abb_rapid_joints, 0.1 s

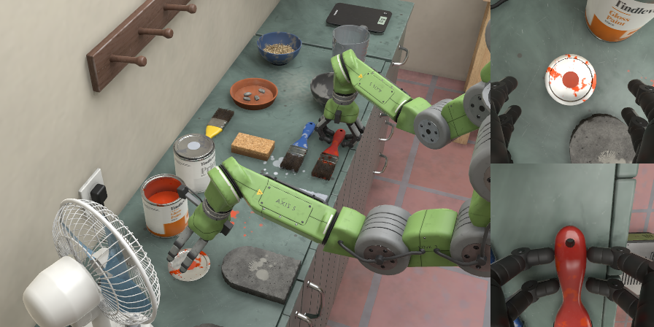R joints 30 5 23 69 139 120 -71, 456 -418 -2, 0 0 -100, -100 1 0, 30, tips 19 -24 131, 18 22 130, -18 22 131, -18 -22 130. L joints -2 -1 51 51 33 -95 109, 634 156 95, 37 -8 -92, -21 -98 0, 121, tips 18 69 147, 18 -68 147, -18 -69 147, -18 69 147. Torso joints 780. Camera 197 976 1133, 28 -70 -66, -93 -36 0
T_ROB_R: MoveAbsJ [30.5,5.0,23.3,69.0,139.0,120.1,-70.9], vmax, fine, tool0;
T_ROB_R: g_MoveTo 29.9;
T_ROB_R: Set_thumb [18.6,-24.0,130.6];
T_ROB_R: Set_index [18.4,21.8,130.4];
T_ROB_R: Set_middle [-18.4,21.8,130.6];
T_ROB_R: Set_ring [-18.4,-21.9,130.5];
T_ROB_L: MoveAbsJ [-2.5,-0.6,51.4,51.2,32.7,-95.5,109.0], vmax, fine, tool0;
T_ROB_L: g_MoveTo 121.4;
T_ROB_L: Set_thumb [18.4,69.0,146.8];
T_ROB_L: Set_index [18.4,-68.4,146.9];
T_ROB_L: Set_middle [-18.4,-69.0,146.5];
T_ROB_L: Set_ring [-18.4,68.5,147.0];
Set_torso [780.2];

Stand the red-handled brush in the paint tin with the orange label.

T_ROB_R: MoveAbsJ [30.4,5.1,23.2,69.0,139.0,120.0,-70.8], vmax, fine, tool0;
T_ROB_R: g_MoveTo 24.3;
T_ROB_R: Set_thumb [18.6,-23.1,130.6];
T_ROB_R: Set_index [18.4,18.2,130.4];
T_ROB_R: Set_middle [-18.4,16.8,130.5];
T_ROB_R: Set_ring [-18.4,-17.0,130.5];
T_ROB_L: MoveAbsJ [-1.9,-8.8,58.8,56.8,36.1,-102.6,111.9], vmax, fine, tool0;
T_ROB_L: g_MoveTo 121.0;
T_ROB_L: Set_thumb [18.4,68.3,146.7];
T_ROB_L: Set_index [18.4,-68.6,146.9];
T_ROB_L: Set_middle [-18.4,-68.3,146.8];
T_ROB_L: Set_ring [-18.4,68.8,146.9];
